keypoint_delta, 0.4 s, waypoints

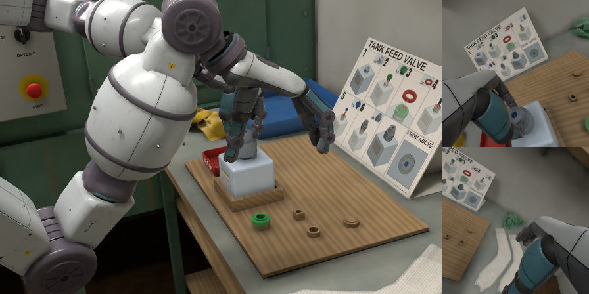R 57 407 856, 1 100 0, 98 -1 18, 119, tips 21 -13 152, 30 130 154, 6 130 155. L 13 559 1253, 0 100 -2, -88 -1 -48, 17, tips 21 -31 153, 23 -83 155, 9 -55 80. Base. Camera 732, -3 43 90, 100 7 0

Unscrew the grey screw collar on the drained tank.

R500500500502501500501501500 L500500498526500502472500509t501488497i502513496m500500500 B500500500
